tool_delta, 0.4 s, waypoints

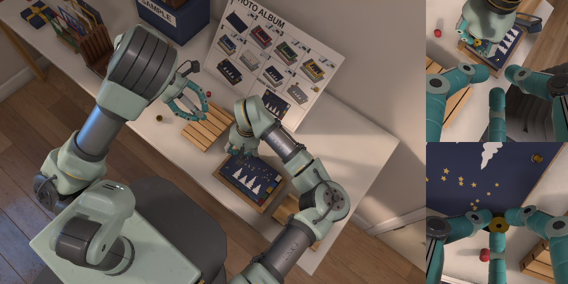R 112 944 411, 0 100 0, -74 0 67, 15, tips 0 -14 146, 15 9 146, -13 8 146. L -17 767 442, 66 67 -34, 26 -63 -73, 19, tips 0 18 147, 15 -9 147, -15 -9 147. Base. Camera 1802, 2 91 42, 100 -2 0

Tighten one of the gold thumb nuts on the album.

R500501498500500496509t500495501i504503500m496502501 L500499500500500500501t500500500i500500500m500500500 B500500500
